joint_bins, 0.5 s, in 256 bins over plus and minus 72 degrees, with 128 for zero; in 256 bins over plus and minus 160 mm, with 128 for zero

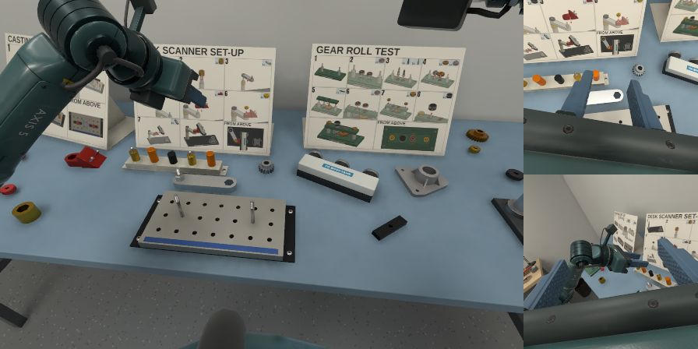R joints 75 45 -22 141 -113 72 57, 370 -86 473, 71 70 -7, 68 -70 -22, 110. L joints 71 27 -47 106 -131 89 28, 565 70 272, 67 -30 -68, -48 -87 -9, 44. Torso joints 395. Base. Camera 112 -10 480, 73 -9 -67, -12 -99 0

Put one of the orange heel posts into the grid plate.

128 128 128 128 128 128 128 255 127 111 118 87 122 122 130 101 128 128 128 128
